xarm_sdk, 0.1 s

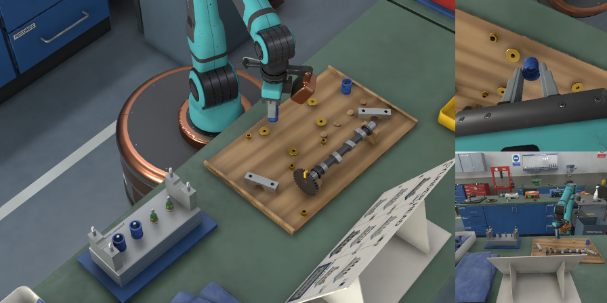R 378 -274 73, 0 0 -100, -26 97 0, 27. Camera 888 -1549 1533, -29 57 -77, 90 43 -2
arm.set_servo_cartesian([378.2, -273.7, 73.0, 179.9, 0.0, -165.1])
arm.set_gripper_position(208)

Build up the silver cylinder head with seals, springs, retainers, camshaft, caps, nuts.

arm.set_servo_cartesian([378.1, -274.1, 84.4, 179.8, -0.1, -165.1])
arm.set_gripper_position(1)
